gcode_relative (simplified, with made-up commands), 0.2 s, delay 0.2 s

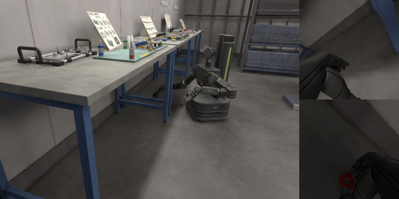R 537 -526 25, 1 -1 -100, 81 -59 2, 18, tips 14 17 91, 14 58 92, 5 37 60, -8 34 53, -18 34 48. L 397 365 296, 0 0 -100, -100 0 0, 81, tips 13 10 103, 18 -89 104, 3 -90 105, -11 -90 102, -24 -88 86. Base. Camera 1006 1978 1071, -14 -91 -39, -99 14 3

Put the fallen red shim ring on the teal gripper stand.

T1 G91 G1 X-6.1 Y14.3 Z17.8 A0.5 B-0.1 C4.0 S16.0
